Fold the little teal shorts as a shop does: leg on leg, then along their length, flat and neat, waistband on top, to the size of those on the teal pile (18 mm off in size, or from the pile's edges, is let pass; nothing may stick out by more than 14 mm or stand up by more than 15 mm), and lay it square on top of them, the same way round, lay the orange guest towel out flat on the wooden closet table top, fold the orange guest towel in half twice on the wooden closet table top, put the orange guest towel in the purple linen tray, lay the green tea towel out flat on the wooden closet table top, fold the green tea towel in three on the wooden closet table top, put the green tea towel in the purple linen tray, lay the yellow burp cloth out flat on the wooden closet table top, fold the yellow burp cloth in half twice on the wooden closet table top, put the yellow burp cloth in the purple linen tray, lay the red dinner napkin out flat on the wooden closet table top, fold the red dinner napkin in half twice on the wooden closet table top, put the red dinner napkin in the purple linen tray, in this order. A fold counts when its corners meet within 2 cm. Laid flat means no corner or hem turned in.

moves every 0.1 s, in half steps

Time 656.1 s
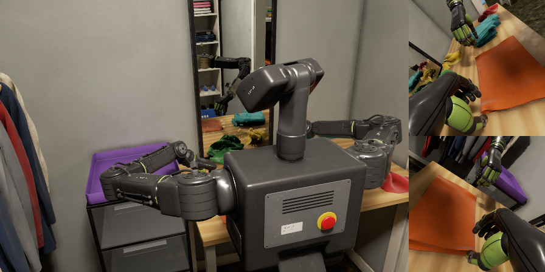C523 R566670535489599500401489503034t515522624i521571625m504572625r488572621l473574610e646609486 L497671519508600505413509452035t515478625i521429626m504428625r487428622l473426610e429621446

R499478471499532488500t500499500i500501500r500501500l500501500 L508478474496472508500t500501500i500499500r500499500l500499500
R500494470499532491500 L510492473496470505500
R500496470498534494500t500498500i500502500m500501500r500501500l500502500 L512496472497468502500m500499500r500498500l500499500
R500498466498534497500i500501500e514470485 L515500469496466501500t500501500i500499500
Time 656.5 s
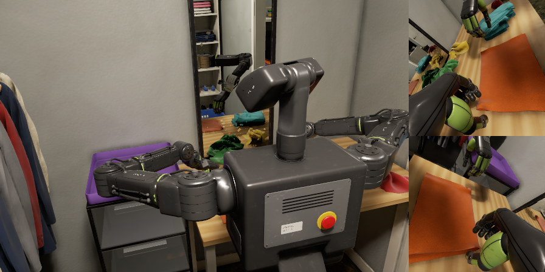C523 R566669529495600501404495527036t515521624i521573625m504572625r488573621l473575610e651602482 L499670514504600503426505433036t515479625i521428626m504428625r487427622l473425610e426616444

R498500464498534497500i500501500m500502500r500502500l500502500 L515500467496466501500t500502500i500499500m500498500l500498500e494492495
R498502464498534497500 L518500464497468502500i500499500
R498500464498534497500t500499500i500501500 L522498466497468502500i500498500m500498500r500499500
R499504461496534498500i500501500m500501500r500501500 L526504464494466502500
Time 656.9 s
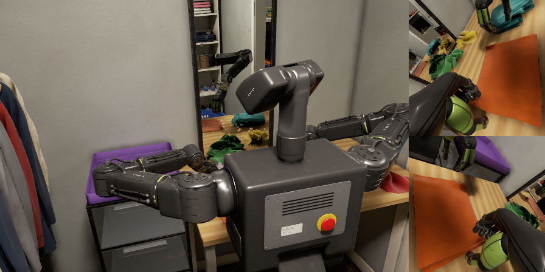C523 R566670521498600500414498550039t515520624i521574625m504574625r488575622l473576610e653596480 L503671507502600501444502417039t515480625i521426626m504426625r487426622l473423610e425616443

R500506460498534497500t500498500i500502500m500501500r500501500l500501500 L527504463496466501500t500501500r500498500l500499500
R499506458498536497500 L529506459497468502500m500499500
R497508455498536497500t500498500m500502500r500502500l500502500 L530508456497468502500t500502500i500499500m500499500l500498500
R497512455496534495500i500501500m500501500r500501500 L531512455497466502500m500499500
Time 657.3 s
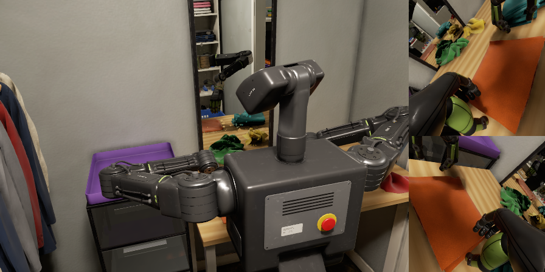C523 R566672512500600498429501571042t514518624i521575625m504576625r488576622l473578610e654598479 L509673498500600499466499406042t515481625i521425626m504425625r487424622l473422610e428619446

R497514455498532497500m500501500r500501500 L530514456497468502500i500499500m500499500r500499500
R497514462498528497500 L524512462497474502500
R497510472499520498500 L517506473497482502500
R497506485499510498500 L509502486498490501500
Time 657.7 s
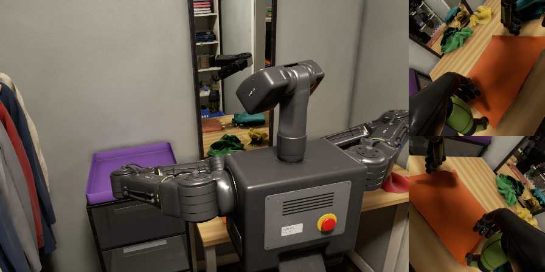C523 R566674505501600497443503582043t514518624i521576625m504576625r488576622l473578610e653602481 L514675491499600497483497402043t515482625i521424626m504424625r487423622l473421610e434624452

L504500495
hold
hold
R502510493503506500500 L494512492502494499500
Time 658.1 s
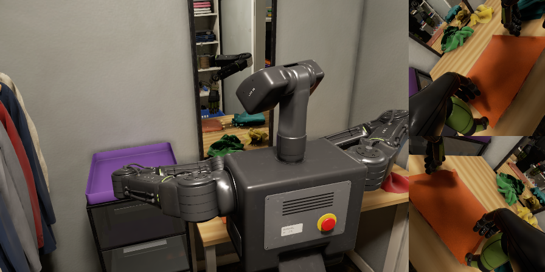C523 R566675505502600497444503583043t514518624i521576625m504576625r488576622l473578610e652602481 L514675491499600497484497401043t515482625i521424626m504424625r487423622l473421610e435625452

R508524487507516502500 L487526485504486499500
R510538483508524504500 L485540479507478500500e502530486
R507544482508528504500 L486546481510472500500e509536489
R503542488505520504500 L491542487507478500500
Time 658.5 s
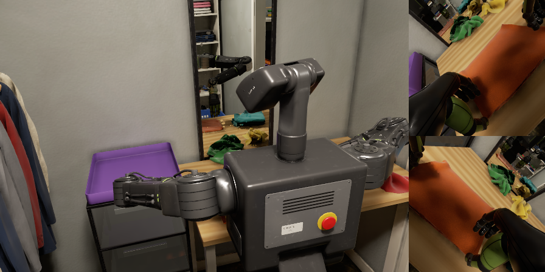C523 R567684502499600502459498591043t514518624i521576625m504576625r488576622l473578610e651609482 L511684488500600502501502400043t514482625i521424626m504424625r487423622l473421610e435631450

R500534493504512502500 L495536494504488499500
R500528497 L498528497
R500524497 L500524497
R500520497 L500520497
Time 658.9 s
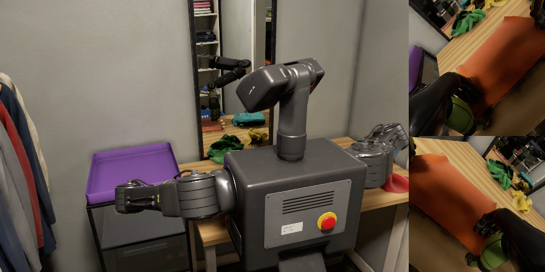C523 R567690502498600503462496592043t514518624i521576625m504576625r488576622l473578610e649614483 L511691487500600504504503400043t514482625i521424626m504424625r487423622l473421610e436636448

R500514497 L500514497
L498508497
Li500499500
R500502500
Rt501501500i500499500r500496500l500496500 Lt501498500i500501500r500504500l500504500
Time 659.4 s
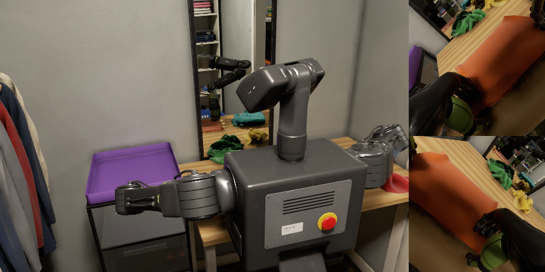C523 R567691502498600504462496592043t514518624i521576625m504576625r488576622l473578610e649615483 L511691488500600505504505400043t514482625i521424625m504424625r487423622l473421610e436637447

Rt501506499i500497499m500499500r500494500l500494500 L499506498t501494499i500503500m500501500r500506500l500506500
Rt500504500i500496500m500496500r500496500l500498500 Lt500496500i500504500m500504500r500504500l500502500
Rt500504500i500498500m500499500r500497500l500497500 L499506498t501491499i500505500m500503500r500503500l500503500
R500502500t500502500i500497500m500497500r500498500 L499506498t500497500m500504500r500502500l500503500
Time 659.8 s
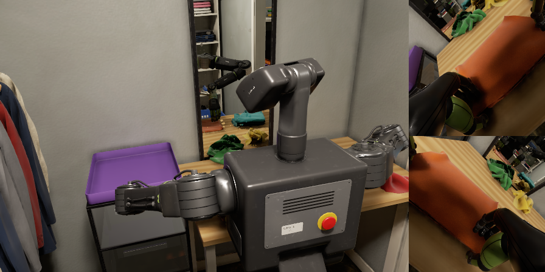C523 R567691502498600504462496592037t515522624i521574625m504574625r488571622l473574610e649615483 L511691488500600505504505400035t515477624i521427625m504427625r487428622l473426610e436637447

R500502503t500502500i500495500m500496500 L500506500t500501500i500501500m500500501r500503500l500504500
R498502504t500504500m500496501r500496500l500496500 L498508501t500490498i500507499m500504500r500504500l500504500
R498502504i500496500m500496501 L498508504t502476492i500513497m500507498
R499502506t500504500i500495500m500496500r500495500l500496500 L498506504t503467487i499518495m500509497
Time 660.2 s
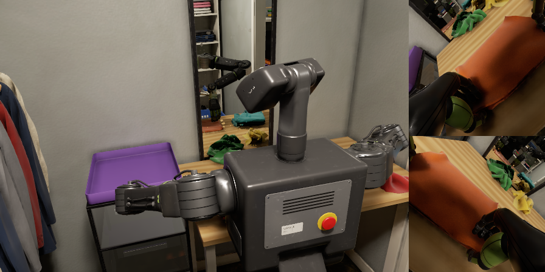C523 R567691503498600504462496592028t515526624i521569625m504569625r488567621l473570610e649615483 L511691489500600505504505400018t516465622i521432624m504432624r487433622l473431610e436637447

R499502506t500503500m500496500l500496500 L500506503i499516496m500508498r500503500l500503500
R499502506t500504500i500496500m500496500r500495500l500495500 L500504503t502487495i500512497m500506499r500504500l500504500
R499500506t500504500i500496500m500497501 L498504504t502487495i500512497r500504500l500504500
R498502507t500504500i500496500m500497501r500496500l500495500e493494508 L499504506t502485493i500513496m500504499r500504500l500504500
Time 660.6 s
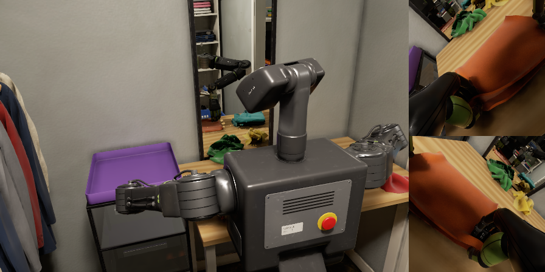C523 R566691505498600504462496592019t515530624i521563625m504564625r488562621l473565610e648615484 L511692491500600504504504400000t517454618i521439623m504440622r487437622l473434610e436636448

R498502507t500504500i500496500m500496501r500497500 L498504507t502484493i499514496m500504500r500504500l500504500e503496508
R498502504t500504500i500496500m500496500r500496500l500495500 L498506507i499515495e502494506
R498502504t500505500i500497501m500496501r500497500 L498506507t502484492m500504499r500502500l500502500
R498504504t500505500i500496501m500496501 L498506504t502482492i499516495m500505499r500502500l500503500
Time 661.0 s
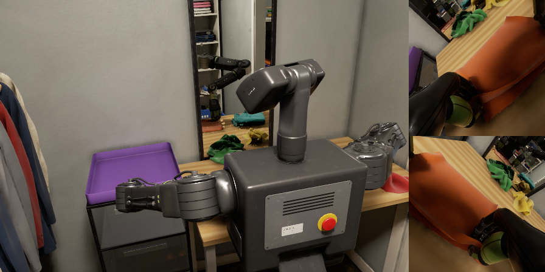C523 R566691506498600504462496592010t515533625i521558625m504558625r488557621l473559610e647614485 L511691492500600504504504400000t517453619i521439624m504442623r487441622l473438610e436635449

Rt500502499i500501500m500501500r500496500l500496500
Rt500510497i500497498m500498499r500495500l500495500 Lt502482491i499517494r500502500
Rt501517495i499493498m500496499r500495500l500495500 Lt502481490i500518493m501505498r500502500l499502500
Rt501519494i499491497m500495499 Lt502480490i500519493m501506498r500502500
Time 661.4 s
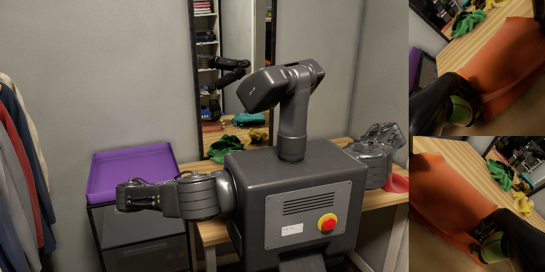C523 R566691507498600504462496592003t515538624i521556625m504556624r488552621l473554610e647614485 L511691492501600504504504400000t517453620i520439625m504443623r487443622l473441610e436635449

R500502497
R500502497i500491497 L500506500
R500500500 L500504500t502480489r500501500l500501500
R500494500 L500500500
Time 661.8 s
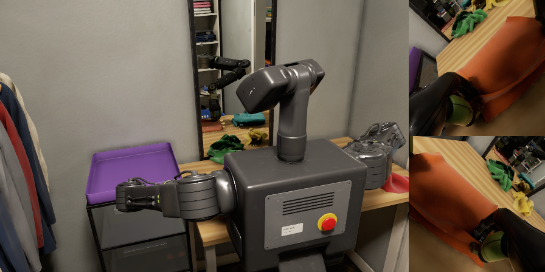C523 R565691507498600504462496592002t515538624i521555625m504556625r488551621l473553610e647614485 L511691493500600504504504400000t517453620i521439625m505443623r487444622l472443610e437635449

R500488500m501496499r500499500l500499500 L498492501
R500480503t501517494 L500484503
R498470504 L498474504t502479489i498520493m500506498r500501500
R495464504m500495498 L499466506
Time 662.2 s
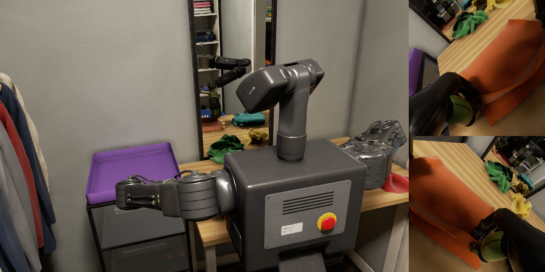C523 R565686508498600503462496592002t516538624i521555625m505556625r488550621l473552610e648612485 L510687494500600504504504400000t517453620i521439626m505444624r487445622l472443610e436634450

R495462506 L499462506l500501500
R496466505r500499500 L499466506t503478488i500522491m500506497r500501500l500502500
R497474502 L499474506
R498484501i499490496 L498486501r500501500
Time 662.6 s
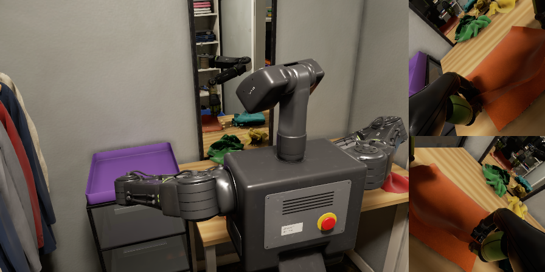C523 R565680509498600503462496592002t516538624i521555625m504555625r488549621l473552610e648609485 L510681495500600504504503400000t518453620i523439626m504445624r487446622l472445610e436631451

hold
Lt502478488
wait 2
Li497521492
R499494498 L500494500
R497480502e498482504 L498480507
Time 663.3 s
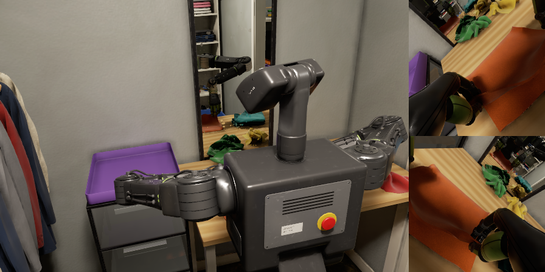C523 R564679509498600503462496592002t516538624i521555625m504555625r488549621l473552610e648608485 L510681496500600503504503400000t518453620i524440626m504445624r487447622l472445610e436630451

R494464509 L493462515r500501500e496472508
R491444514497498500500 L489442518498502501500m500507497e491456509
R490428517 L485424521497502500500
R492422513499498498500 L485422513497502500500
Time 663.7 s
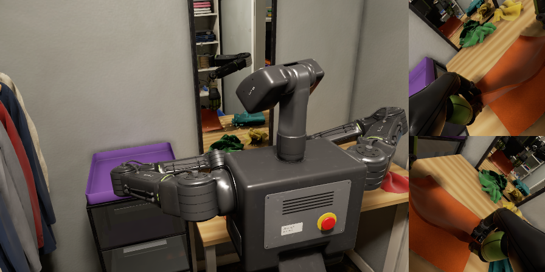C523 R563667513499600502461498592002t516538624i521555625m504555625r488549621l473552610e648601485 L508668500500600502503502400000t518453621i524440626m504445624r487448622l472445610e434622453

R493420508499498498500 L486422508t502477487i496521491l500501500
R492422503497496500500 L490422507498502501500
R494424499 L495420506497502500500e498452507
R496424498499498498500 L498420501497502500500t502478488e500450507
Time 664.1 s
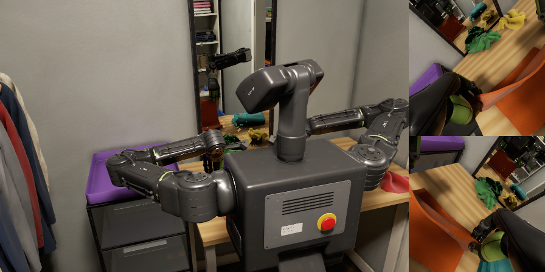C523 R562651513499600501459499591002t516538624i521555625m504555625r488549621l473552610e648593483 L506651502500600501502501400000t518452620i526441626m504445624r487448622l472446610e433613453

R498424497498498497500 L498420497497504500500
R499422496496496498500 L499422491496504501500
R501422487496496498500 L497426485496504501500t502478488
R502422479496496498500e501462484 L499426478496504501500
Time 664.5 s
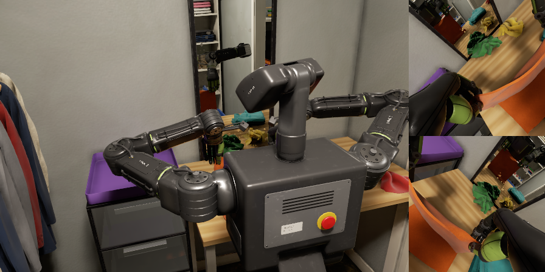C523 R562634512501600498457502590002t516538624i521555625m504555625r488549621l473552610e649585481 L506635499500600498499498400000t518452620i526441626m504445624r487448622l472446610e433604454

R500422473496496498500 L499426471496504501500r500501500
R499422468496494498500 L498426467496506501500m501507497
R500424466496494498500 L498424467494506499500e500452493
R500426466495496496500 L498424464494504499500
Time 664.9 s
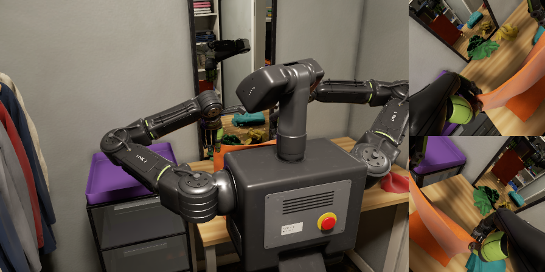C523 R562618505502600495454505588002t516538624i521555625m504555625r488549621l473552610e649578478 L506619493500600494495494400000t518452621i526441626m504445624r487449622l472446610e433595453

R500426466495496496500 L500424463496504501500
R500430463496494498500 L502430462496506501500e503442483
R503432460496492498500 L505432459496506501500e502440479
R507434455496492498500 L507432455496508501500e503444478
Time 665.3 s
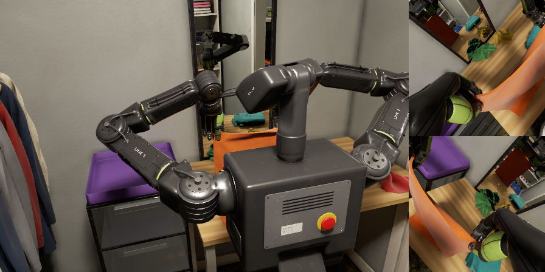C523 R562603497504600493450509586002t516538624i521555625m504555625r488549621l473552610e648572475 L506604484499600492491492401000t518452621i526441626m504445624r487449622l472446610e434583450

R507438455496494498500 L507436455496508501500t502478487e504444475
R507450462499494498500 L506448464497506500500e502456479
R506466474499496498500 L503464473
R502484486 L501482487
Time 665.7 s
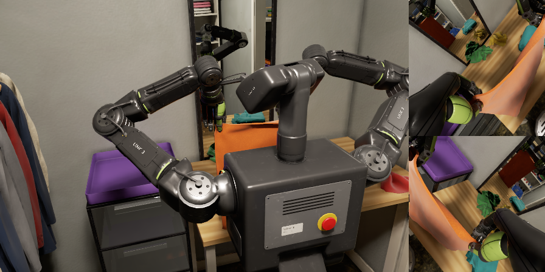C523 R564594490505600492447510584002t516538624i521555625m504555625r488549621l473552610e648567472 L507594477499600490487490401000t518452620i526441626m504445624r487449622l472446610e435574446

R499494496 L499494496
hold
hold
hold
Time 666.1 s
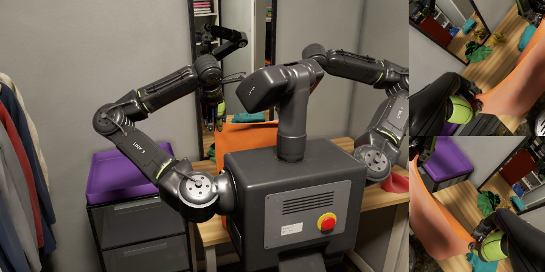C523 R564594490505599491447510584002t516538624i521555625m504555625r488549621l473552610e647567472 L507594478499599490487490401000t518452620i526441626m504445624r487449622l472446610e435573446

hold
hold
hold
hold
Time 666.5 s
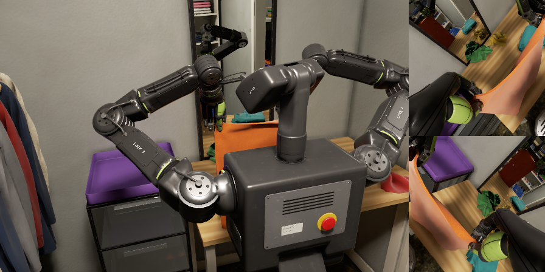C523 R564594490505599491447510584002t516538624i521555625m504555625r488549621l473552610e647567472 L507594478499599490487490401000t518452620i526441626m504445624r487449622l472446610e435573446

hold
hold
hold
hold
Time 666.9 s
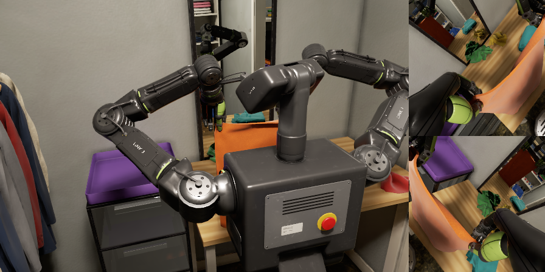C523 R564594490505599491447510584002t516538624i521555625m504555625r488549621l473552610e647567472 L507594478499599490487490401000t518452620i526441626m504445624r487449622l472446610e435573446

R500498497
hold
hold
hold
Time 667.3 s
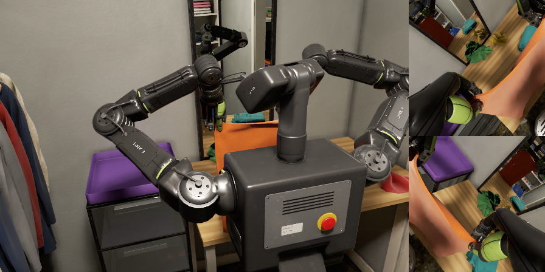C523 R564594490505599491447510584002t516538624i521555625m504555625r488549621l473552610e647567472 L507594478499599490487490401000t518452620i526441626m504445624r487449622l472446610e435573446

hold
hold
hold
hold
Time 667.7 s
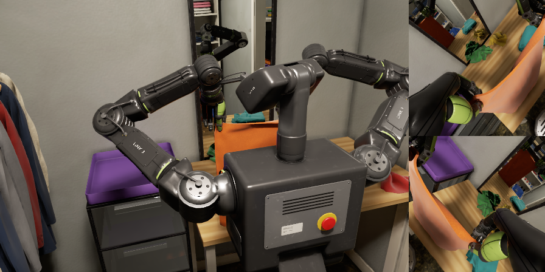C523 R564594490505599491447510584002t516538624i521555625m504555625r488549621l473552610e647567472 L507594478499599490487490401000t518452620i526440626m504445624r487449622l472446610e435573446

hold
hold
hold
hold
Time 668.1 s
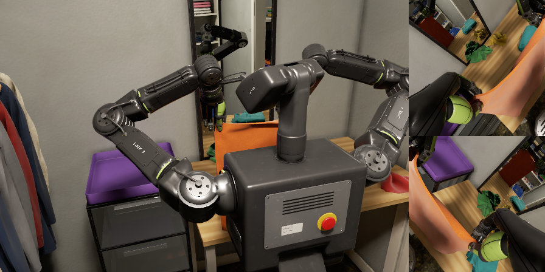C523 R564594490505599491447510584002t516538624i521555625m504555625r488549621l473552610e647567472 L507594478499599490487490401000t518452620i526441626m504445624r487449622l472446610e435573446

hold
hold
hold
hold
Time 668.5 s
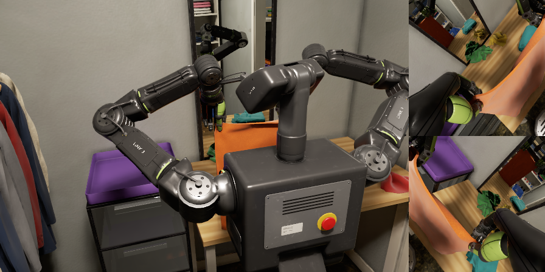C523 R564594490505599491447510584002t516538624i521555625m504555625r488549621l473552610e647567472 L507594478499599490487490401000t518452620i526441626m504445624r487449622l472446610e435573446

hold
hold
hold
hold
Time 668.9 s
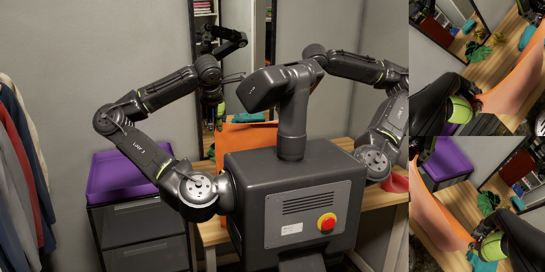C523 R564594490505599491447510584002t516538624i521555625m504555625r488549621l473552610e647567472 L507594478499599490487490401000t518452620i526441626m504445624r487449622l472446610e435573446

hold
hold
hold
hold
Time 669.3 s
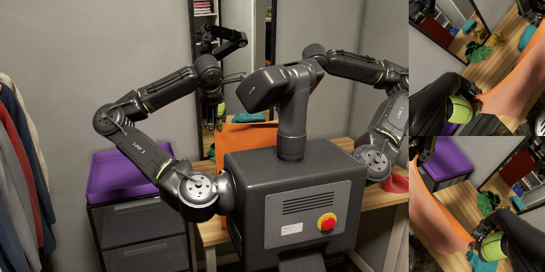C523 R564594490505599491447510584002t516538624i521555625m504555625r488549621l473552610e647567472 L507594478499599490487490401000t518452620i526441626m504445624r487449622l472446610e435573446

hold
hold
hold
hold
